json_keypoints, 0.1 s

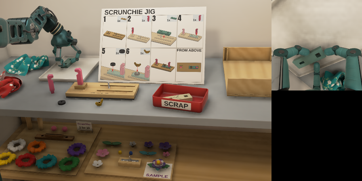R 690 104 15, 0 0 -100, -57 82 0, 45, tips 0 -30 136, 27 15 137, -27 15 137. Camera -575 -635 541, 86 28 -43, 28 -96 -6
{"arm": {"points": [689.7, 104.9, 134.9, 708.2, 77.8, 15.0, 671.3, 131.1, 14.8], "thumb": [0.0, -30.5, 136.4], "index": [26.7, 15.4, 136.8], "middle": [-26.7, 15.4, 136.7]}}

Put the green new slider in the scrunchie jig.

{"arm": {"points": [688.9, 104.7, 129.8, 707.3, 77.5, 9.9, 670.3, 131.0, 9.7], "thumb": [0.0, -30.4, 136.4], "index": [26.8, 15.9, 137.0], "middle": [-27.1, 15.0, 136.8]}}
